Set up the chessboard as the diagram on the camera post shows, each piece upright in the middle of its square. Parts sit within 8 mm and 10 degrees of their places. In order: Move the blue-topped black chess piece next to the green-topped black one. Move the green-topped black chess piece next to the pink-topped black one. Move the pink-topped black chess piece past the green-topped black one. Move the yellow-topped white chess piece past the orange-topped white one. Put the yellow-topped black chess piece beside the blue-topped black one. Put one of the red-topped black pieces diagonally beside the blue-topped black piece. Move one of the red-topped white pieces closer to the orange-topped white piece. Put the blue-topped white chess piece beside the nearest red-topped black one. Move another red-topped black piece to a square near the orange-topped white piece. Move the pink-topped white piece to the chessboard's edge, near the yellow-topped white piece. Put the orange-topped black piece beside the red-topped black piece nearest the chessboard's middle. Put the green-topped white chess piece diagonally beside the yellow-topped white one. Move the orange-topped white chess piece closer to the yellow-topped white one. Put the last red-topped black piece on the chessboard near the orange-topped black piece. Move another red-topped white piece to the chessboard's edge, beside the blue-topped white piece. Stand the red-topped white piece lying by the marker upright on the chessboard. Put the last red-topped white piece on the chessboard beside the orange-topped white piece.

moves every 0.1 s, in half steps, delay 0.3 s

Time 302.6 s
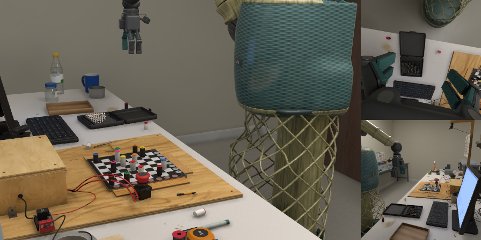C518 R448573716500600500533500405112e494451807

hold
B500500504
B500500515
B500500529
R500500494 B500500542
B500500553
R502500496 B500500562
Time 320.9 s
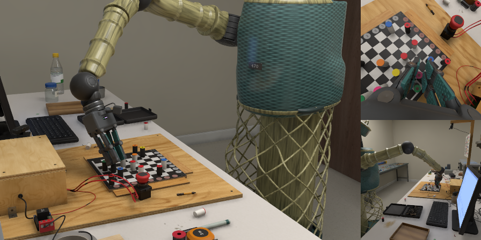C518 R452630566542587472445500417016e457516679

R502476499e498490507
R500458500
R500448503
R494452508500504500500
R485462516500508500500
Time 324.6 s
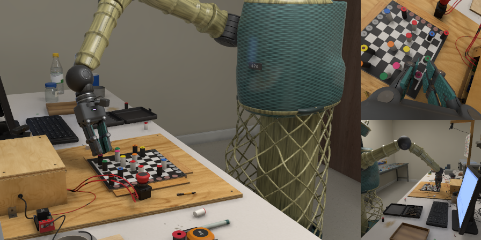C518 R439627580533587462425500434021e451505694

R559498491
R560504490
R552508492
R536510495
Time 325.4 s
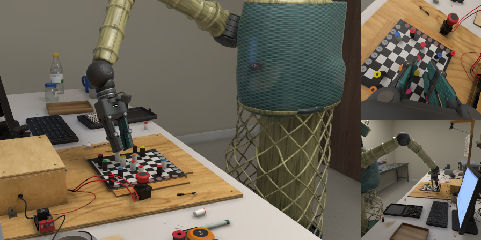C518 R457624577533587463425500434025e458499690

R500512500
R498524501e487522501
R498526501e487522501
R498518501e493514498
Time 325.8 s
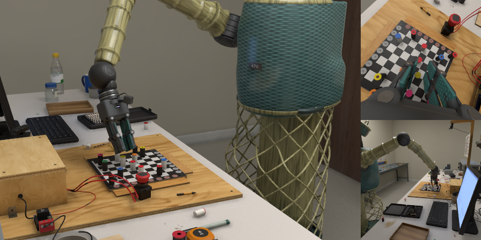C518 R457625577533587462425500434025e457499689

R501508502e499504498
hold
hold
R500500500500498500487
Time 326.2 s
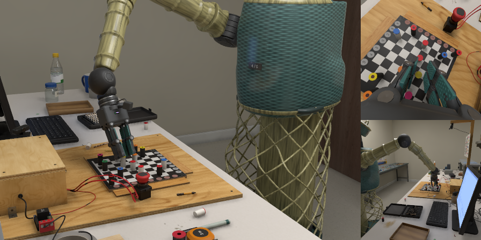C518 R457630577533587463425500434025e456503689

hold
hold
hold
R500498500
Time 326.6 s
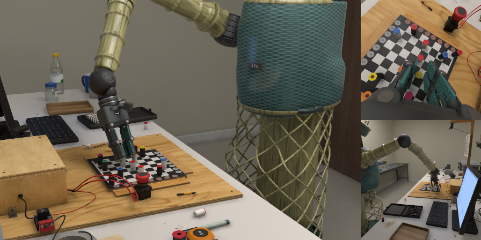C518 R457630577533587463425500433019e456503689

R500488500500500500495
R500476500
R502458499
R503446500
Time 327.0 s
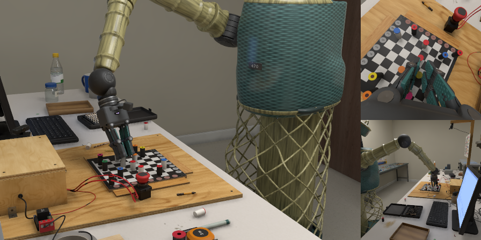C518 R457629577533587463426500433016e456502689

R512450505
R526462509
R546480516
R562494523
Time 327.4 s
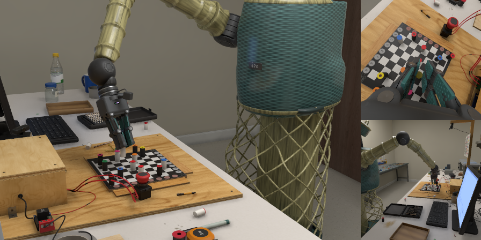C518 R459618578533587463425500433016e458495692

R569504527
R568508526
R551512519e504490505
R532510512
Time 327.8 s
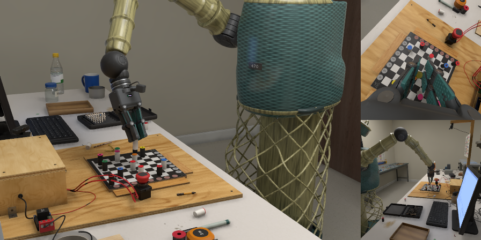C518 R472617583533587463425500433016e462488694

R517506507
hold
hold
hold
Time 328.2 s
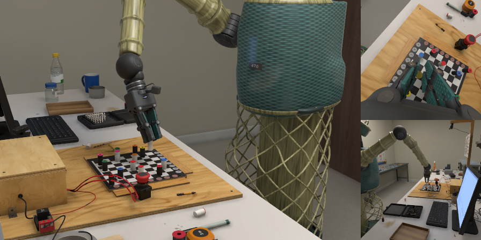C518 R478619586533587463425500433016e463486694

R500514500
R500530500
R500540500
R498540501
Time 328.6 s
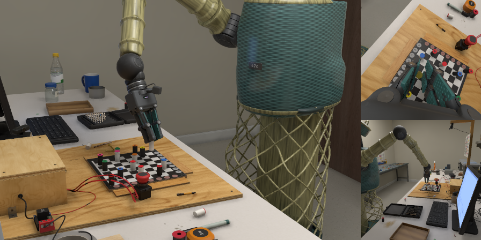C518 R478620586533587463426500433016e463487693

R500532500
R500522500
R501514502
R501506502500500500510
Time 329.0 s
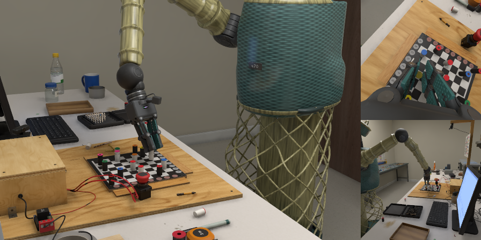C518 R478628585534587463426500433016e461492691

R500502500500500500505
hold
hold
hold
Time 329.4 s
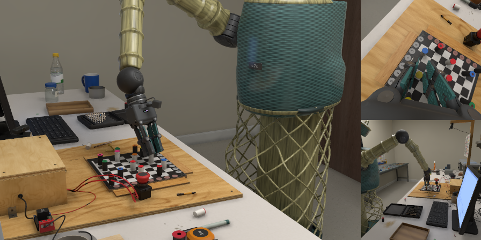C518 R478630586533587463426500433026e460494690

R503494500
R502490499
R500484500
R500478503500500500504
